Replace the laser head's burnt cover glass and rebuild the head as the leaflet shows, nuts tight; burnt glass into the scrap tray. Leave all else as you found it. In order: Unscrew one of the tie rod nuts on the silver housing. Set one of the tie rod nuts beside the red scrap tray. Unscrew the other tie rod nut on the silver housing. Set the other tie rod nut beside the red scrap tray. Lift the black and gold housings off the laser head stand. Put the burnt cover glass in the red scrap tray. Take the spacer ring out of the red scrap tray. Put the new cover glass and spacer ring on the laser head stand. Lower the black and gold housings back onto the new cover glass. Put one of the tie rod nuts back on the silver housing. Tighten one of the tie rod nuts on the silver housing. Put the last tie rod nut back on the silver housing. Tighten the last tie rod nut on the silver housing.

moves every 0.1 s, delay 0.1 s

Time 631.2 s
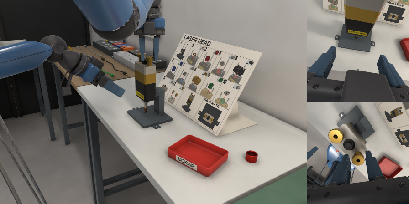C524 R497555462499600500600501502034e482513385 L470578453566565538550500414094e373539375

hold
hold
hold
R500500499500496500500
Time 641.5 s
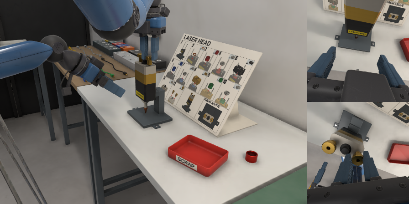C524 R497555462500600500591500460032e482513385 L470578453566565538550500414094e373539375

R500500499500504500500
R500500499500525500500
R500500500500547500500
R500499500500556500500
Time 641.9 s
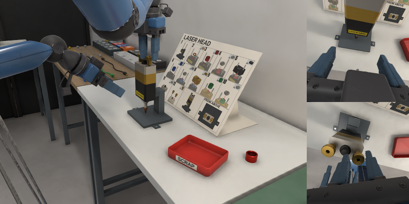C524 R497555462500600500578500437034e482513385 L470578453566565538550500414094e373539375

R500499500500558500500
R500500500500559500500
R500500500500558500500
R500500500500558500500
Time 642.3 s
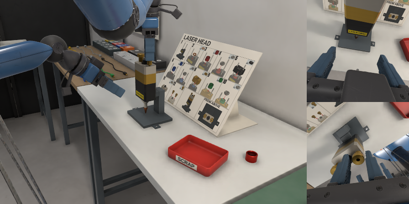C524 R497555462500600500499500400034e482513386 L470578453566565538550500414094e373539375

R500500500500558500500
R500500499500558500500
R500500499500558500500
R500500500500558500500
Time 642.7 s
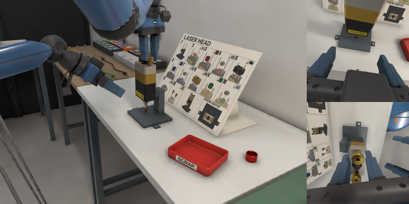C524 R497555462500600500422500438034e482513386 L470578453566565538550500414094e373539375

R500500500500555500482
R500499500500534500500
hold
hold
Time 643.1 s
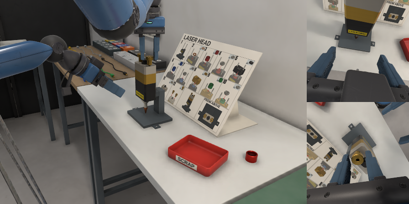C524 R497555462501600500400501497034e482513386 L470578453566565538550500414094e373539375

R500500499500500500500
hold
R500500499500496500500
R499500499500475500500
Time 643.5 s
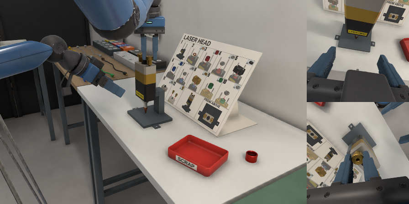C524 R497555462500600500400500496025e482513386 L470578453566565538550500414094e373539375

R499500499500453500500
R500500499500443500500
R500500500500442500500
R500500500500442500500
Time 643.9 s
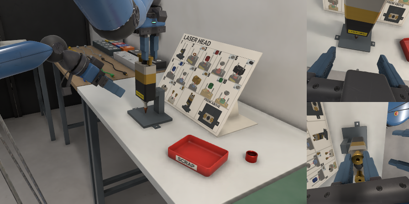C524 R497554462500600500427500432025e482513386 L470578453566565538550500414094e373539375

R500500500500442500500
R500500500500442500500
R500500500500442500500
R500499500500442500500
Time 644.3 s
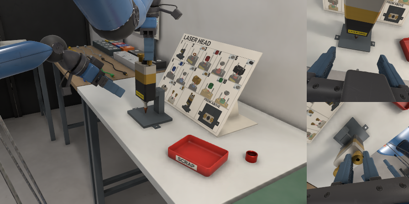C524 R497554462500600500507500400025e482513386 L470578453566565538550500414094e373539375

R500498500500441500500
R500497501500441500500
R500496501500446500500
R500497500500467500500
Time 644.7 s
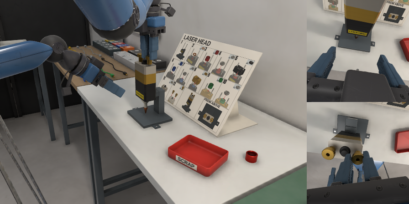C524 R497554462500600500582500443025e482513386 L470578453566565538550500414094e373539375

R500498500501489500500
hold
hold
R500492500500501500500
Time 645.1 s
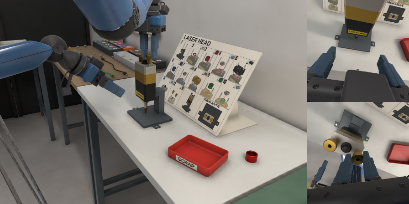C524 R497553462500600500592500460025e482513386 L470578453566565538550500414094e373539375

R502486500500503500500
R509489496500513500500
R517496491500526500500
R523503487500539500500
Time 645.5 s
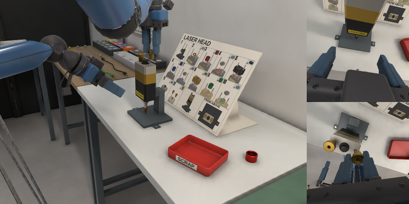C524 R500549461500600501585500447025e483512386 L470578453566565538550500414094e373539375

R524508484499548500500
R517516481499552500500
R508525479500552500500
R502529479500552500500
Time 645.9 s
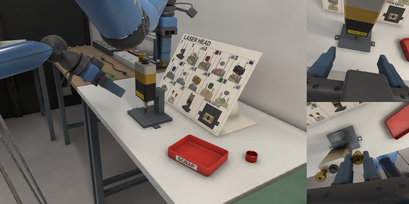C524 R509555454500600500526500404025e487517381 L470578453566565538550500414094e373539375

R500530479500553500500
R499531479500553500500
R499532479500553500500
R499532479500553500500
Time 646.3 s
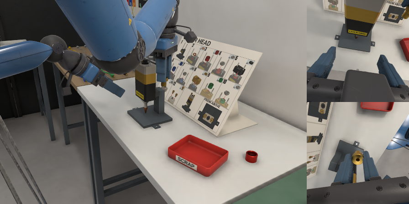C524 R509569444500600501448500415025e485526371 L470578453566565538550500414094e373539375

R499532478500553500500
R499531478500553500500
R500531479499552500500
R499533480500549500500
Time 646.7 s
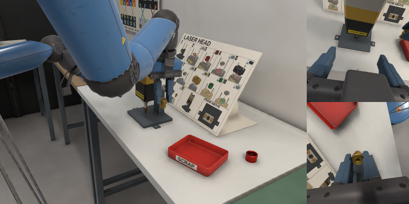C524 R509583435500600500402500480025e483533361 L470578453566565538550500414094e373539375

R499536482500543500500
R499540489500527500500
R499542496500512500500
R499533499
